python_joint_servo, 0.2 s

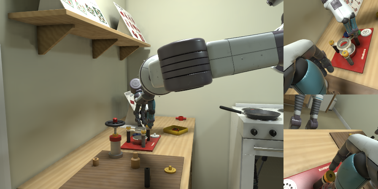R joints 93 31 -89 58 117 -93 -113, 754 -195 111, 0 -1 -100, -75 67 0, 19, tips 21 30 153, 23 85 155, 9 55 89. L joints 95 45 -91 112 57 -53 38, 677 49 188, 0 0 -100, -80 60 0, 49, tips 21 -23 153, 30 -93 155, 6 -93 154. Torso joints 521. Base. Camera 282 1089 457, 37 -92 -12, -93 -37 -1
right.servo_j([1.620, 0.537, -1.557, 1.012, 2.045, -1.615, -1.975])
right.gripper.move(0.019)
right.move_thumb(0.021, 0.030, 0.153)
right.move_index(0.023, 0.085, 0.155)
right.move_middle(0.009, 0.055, 0.089)
left.servo_j([1.662, 0.791, -1.585, 1.953, 0.998, -0.934, 0.669])
left.gripper.move(0.049)
left.move_thumb(0.021, -0.023, 0.153)
left.move_index(0.030, -0.093, 0.155)
left.move_middle(0.006, -0.093, 0.154)
torso.move(0.521)
base.move(0.000, 0.000, 0.000)

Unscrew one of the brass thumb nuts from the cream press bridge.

right.servo_j([1.600, 0.647, -1.532, 1.144, 2.087, -1.383, -1.653])
right.move_thumb(0.022, 0.030, 0.153)
right.move_middle(0.009, 0.054, 0.093)
left.servo_j([1.665, 0.792, -1.584, 1.955, 0.998, -0.936, 0.671])
left.move_thumb(0.022, -0.023, 0.153)
left.move_index(0.030, -0.092, 0.154)
left.move_middle(0.006, -0.092, 0.154)
